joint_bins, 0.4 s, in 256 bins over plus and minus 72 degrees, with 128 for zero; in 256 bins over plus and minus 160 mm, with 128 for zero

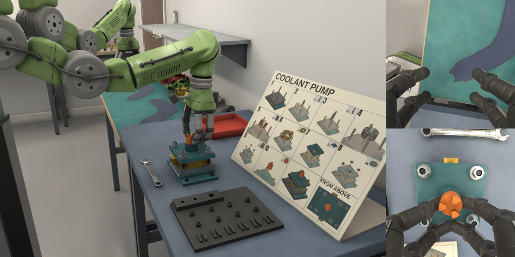R joints -19 2 47 53 129 137 42, 498 -49 99, -8 -2 -100, -27 96 0, 19, tips 18 -17 146, 18 18 146, -18 5 145, -18 -4 145. L joints 59 -9 61 63 116 153 -101, 295 561 170, 0 0 -100, 92 39 0, 55, tips 19 35 146, 18 -36 146, -18 -35 147, -18 35 146. Torso joints 843. Base. Camera 369 -899 481, 13 92 -38, 99 -14 -1

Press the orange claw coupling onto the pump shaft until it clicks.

128 128 129 128 128 129 128 50 128 102 140 128 164 149 128 159 150 128 97 151 128 128 128 128 128 128 128 111 128 128 128 128 128 128 128 128 128 128 128 128 128 128 128 128
